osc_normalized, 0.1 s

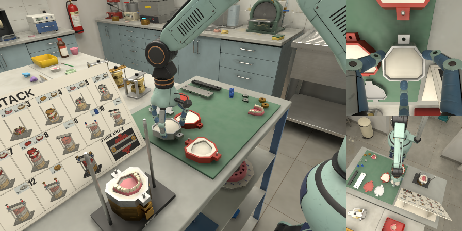R 484 171 57, 0 0 -100, 50 87 0, 82, tips 0 -50 146, 42 23 147, -43 24 147. Base. Camera 49 588 476, 59 -61 -53, -74 -67 -5

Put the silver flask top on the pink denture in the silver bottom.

[-0.025, 0.044, 0.108, 0.000, 0.000, 0.000, 0.05, 0.000, 0.000, 0.000, 0.000, 0.000, 0.000, 0.000, 0.000, 0.000, 0.000, 0.000, 0.000]
